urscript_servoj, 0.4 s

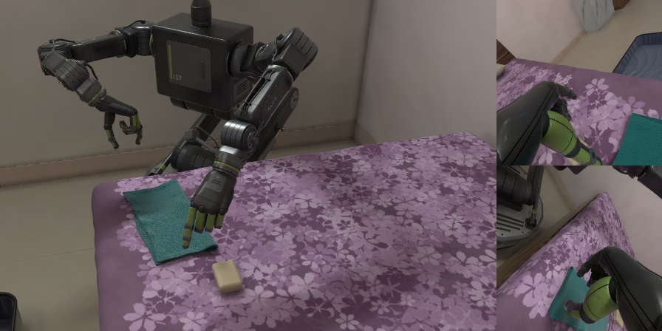R joints 92 19 -80 79 -55 79 91, 456 40 127, 20 26 -94, -79 61 0, 27, tips 15 18 124, 15 76 125, 6 43 74, -10 40 66, -21 39 59. L joints -49 140 19 72 129 -19 21, 653 399 111, 18 -14 -97, -97 -19 -15, 72, tips 15 13 123, 15 -105 123, 6 -44 74, -10 -41 66, -22 -40 59. Torso joints 11. Camera 1399 933 861, -74 -41 -54, -49 87 1
servoj([1.6133, 0.3299, -1.3913, 1.3754, -0.9621, 1.3819, 1.5921]) # right
rq_move(183) # right
set_thumb([0.015, 0.018, 0.124]) # right
set_index([0.015, 0.076, 0.125]) # right
set_middle([0.006, 0.043, 0.074]) # right
set_ring([-0.010, 0.040, 0.066]) # right
set_little([-0.021, 0.039, 0.059]) # right
servoj([-0.8619, 2.4385, 0.3315, 1.2644, 2.2591, -0.3397, 0.3607]) # left
rq_move(63) # left
set_thumb([0.015, 0.013, 0.123]) # left
set_index([0.015, -0.105, 0.123]) # left
set_middle([0.006, -0.044, 0.074]) # left
set_ring([-0.010, -0.041, 0.066]) # left
set_little([-0.022, -0.040, 0.059]) # left
set_torso([0.011])

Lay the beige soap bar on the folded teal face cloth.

servoj([1.6179, 0.4349, -1.3790, 1.5276, -0.9479, 1.3699, 1.6450]) # right
set_little([-0.021, 0.040, 0.059]) # right
servoj([-0.8554, 2.4341, 0.2594, 1.2545, 2.1057, -0.3280, 0.7736]) # left
set_index([0.015, -0.106, 0.123]) # left
set_middle([0.006, -0.044, 0.075]) # left
set_ring([-0.010, -0.041, 0.065]) # left
set_little([-0.021, -0.040, 0.059]) # left
